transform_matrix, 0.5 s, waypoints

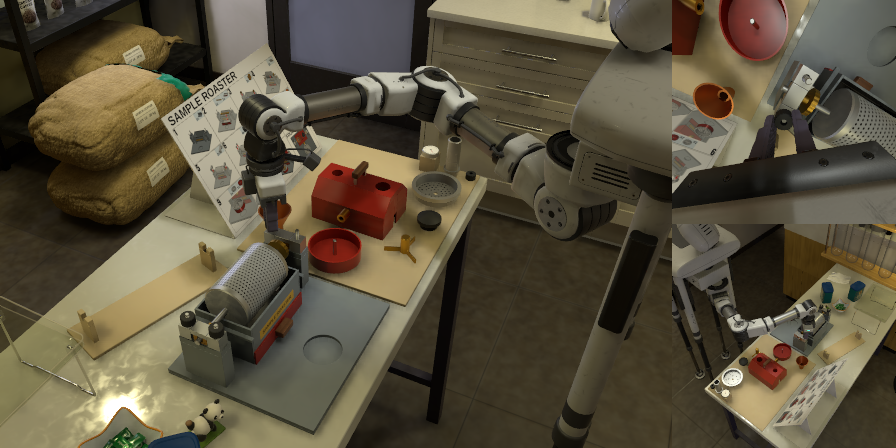R 738 207 152, 0 0 -100, -75 66 0, 23. Base. Camera 73 991 947, 43 -66 -62, -84 -55 0
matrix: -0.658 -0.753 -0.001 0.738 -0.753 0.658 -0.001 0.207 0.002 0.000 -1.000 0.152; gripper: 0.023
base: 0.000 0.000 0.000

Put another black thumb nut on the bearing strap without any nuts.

matrix: -0.995 -0.105 -0.001 0.737 -0.105 0.995 0.003 0.206 0.001 0.003 -1.000 0.147; gripper: 0.000
